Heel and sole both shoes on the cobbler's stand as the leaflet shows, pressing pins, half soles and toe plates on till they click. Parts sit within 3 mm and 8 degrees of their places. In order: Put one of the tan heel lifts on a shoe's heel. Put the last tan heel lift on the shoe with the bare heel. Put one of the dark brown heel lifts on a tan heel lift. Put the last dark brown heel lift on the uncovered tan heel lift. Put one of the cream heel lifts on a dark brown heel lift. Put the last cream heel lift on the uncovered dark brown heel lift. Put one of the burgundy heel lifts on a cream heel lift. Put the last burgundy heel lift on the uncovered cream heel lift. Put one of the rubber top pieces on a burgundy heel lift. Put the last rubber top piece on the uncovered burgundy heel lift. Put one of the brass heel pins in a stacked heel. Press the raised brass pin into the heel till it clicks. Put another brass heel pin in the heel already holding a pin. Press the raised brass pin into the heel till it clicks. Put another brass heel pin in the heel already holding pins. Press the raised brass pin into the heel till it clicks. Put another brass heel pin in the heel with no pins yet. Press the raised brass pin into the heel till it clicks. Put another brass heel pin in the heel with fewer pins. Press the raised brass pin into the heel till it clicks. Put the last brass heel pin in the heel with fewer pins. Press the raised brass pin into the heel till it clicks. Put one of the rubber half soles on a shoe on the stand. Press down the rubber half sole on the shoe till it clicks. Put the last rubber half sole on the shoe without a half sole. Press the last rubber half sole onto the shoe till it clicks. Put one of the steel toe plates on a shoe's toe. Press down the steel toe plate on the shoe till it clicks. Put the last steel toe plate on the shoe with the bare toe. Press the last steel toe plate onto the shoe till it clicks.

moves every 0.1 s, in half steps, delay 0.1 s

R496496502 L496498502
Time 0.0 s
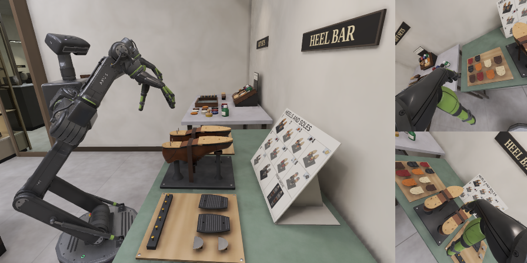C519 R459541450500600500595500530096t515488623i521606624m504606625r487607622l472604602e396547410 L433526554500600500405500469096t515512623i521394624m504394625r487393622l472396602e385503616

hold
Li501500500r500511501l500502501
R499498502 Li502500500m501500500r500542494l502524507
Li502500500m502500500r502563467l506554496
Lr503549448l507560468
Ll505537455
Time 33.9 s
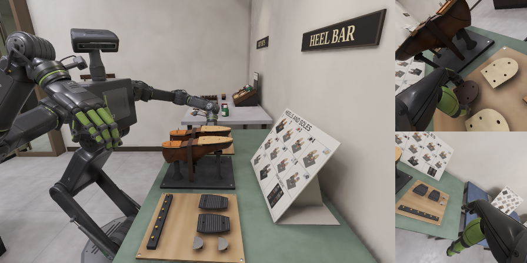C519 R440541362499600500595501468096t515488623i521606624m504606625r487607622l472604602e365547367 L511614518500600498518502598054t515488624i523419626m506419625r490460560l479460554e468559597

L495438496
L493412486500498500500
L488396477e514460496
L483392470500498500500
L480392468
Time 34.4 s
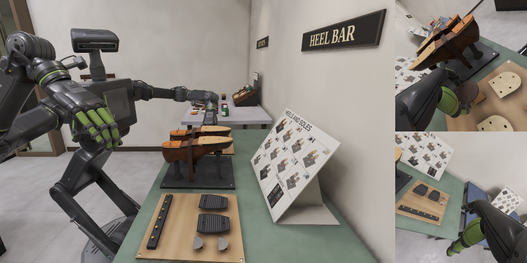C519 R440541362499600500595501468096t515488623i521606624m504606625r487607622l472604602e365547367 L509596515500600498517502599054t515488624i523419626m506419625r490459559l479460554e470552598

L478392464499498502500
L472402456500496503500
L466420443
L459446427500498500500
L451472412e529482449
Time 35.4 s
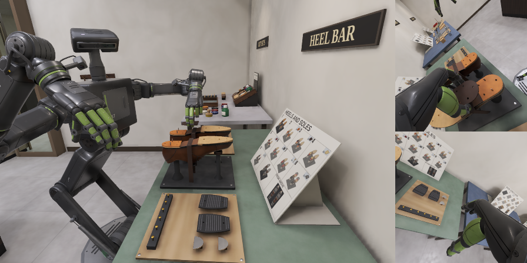C519 R440541361499600500595501468096t515488623i521606624m504606625r487607622l472604602e365547367 L488567474499600499513501599054t515488624i523419626m506419625r490459559l479460554e486541568

L447500404498498499500
L449500411498498499500
L454500420
L465504439
L477510462
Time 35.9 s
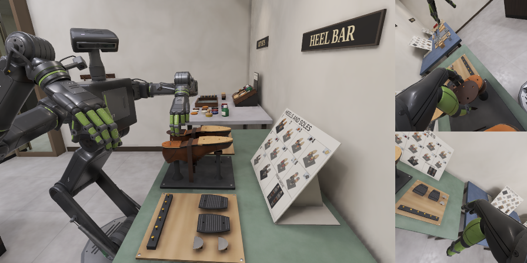C519 R440541361499600500595501468096t515488623i521606624m504606625r487607622l472604602e365547367 L476567452499600498512502599054t515488624i523419626m506419625r490459559l479460554e488538550

L486516483
L494516495
L499512502
hold
hold
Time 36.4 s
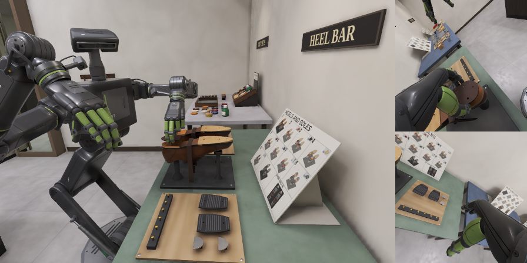C519 R440541362499600500595501468096t515488623i521606624m504606625r487607622l472604602e365547367 L473571446499600498511502599054t515488624i523419626m506419625r490459559l479460554e488540544

L497498503
L497498503500498500500
hold
hold
hold
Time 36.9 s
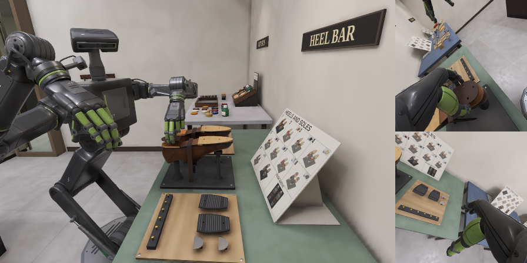C519 R440541361499600500595501468096t515488623i521606624m504606625r487607622l472604602e365547367 L472571446500600498511502599054t515488624i523419626m506419625r490459559l479460554e488540545

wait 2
L499500504499500502500
L501504506497500503500
L501508506
L499510504
L499512502
L499512502
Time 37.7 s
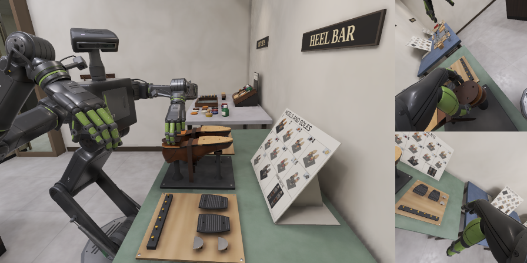C519 R440541362499600500595501468096t515488623i521606624m504606625r487607622l472604602e365547367 L473574446498600497511503599054t515488624i523419626m506419625r490459559l479460554e488542546

L500510503
L499508504
hold
hold
hold
